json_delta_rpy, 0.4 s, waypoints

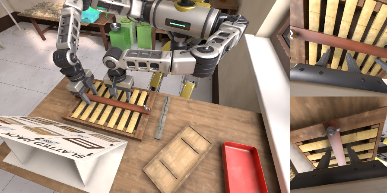R 515 -228 42, -3 16 -99, -97 -23 0, 50. L 451 -99 50, 0 -1 -100, 23 -97 1, 50. Base. Camera 754 202 553, -54 -32 -77, -49 87 -2

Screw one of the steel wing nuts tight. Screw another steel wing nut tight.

{"right": {"position": {"x": 0.7, "y": -3.1, "z": 46.0}, "rotation": {"roll": -1.2, "pitch": -3.8, "yaw": 24.4}}, "left": {"position": {"x": -1.3, "y": 6.1, "z": 39.8}, "rotation": {"roll": 0.1, "pitch": -0.2, "yaw": 20.6}}}
